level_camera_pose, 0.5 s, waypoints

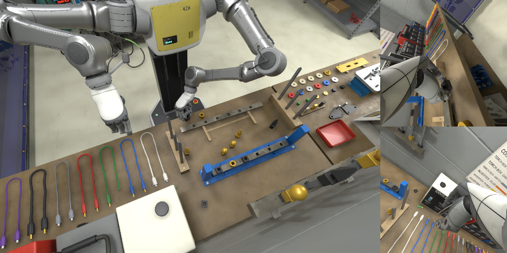R -202 524 288, 0 100 0, 37 0 -93, 22, tips 14 24 134, 16 78 135, 6 46 80, -11 44 71. L -25 871 527, 25 91 -32, 79 0 61, 14, tips 15 -30 134, 17 -71 135, 7 -48 70, -11 -45 63. Base. Camera 1727, 0 88 47, 100 0 0
R449631322500600500537500407022t500500500i500500500m500500500r500500500 L494718382525591468579500561014t500500500i500500500m500500500r500500500 B500500500

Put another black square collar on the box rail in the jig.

R450631322500600500537500407022 L520706377532591475563500578000t501489497i502511497m500499498r500499498
